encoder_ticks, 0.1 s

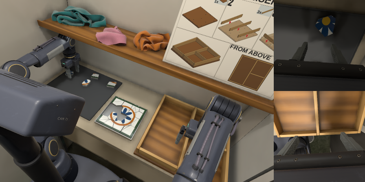R joints 1 -14 -2 86 -21 105 -9, 279 -361 173, 0 0 -100, 0 -100 0, 110. L joints 33 28 37 64 -36 92 88, 510 390 43, 0 0 -100, 100 -1 0, 61. Torso joints 305. Base. Camera -87 -225 717, 68 21 -70, 41 -91 12
2062,1893,2023,3030,1806,3244,1942,110,2419,2372,2464,2776,1634,3093,3053,61,305,0,0,2048

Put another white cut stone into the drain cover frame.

2062,1893,2023,3029,1806,3244,1942,110,2431,2405,2446,2697,1622,3115,2984,61,305,0,0,2048
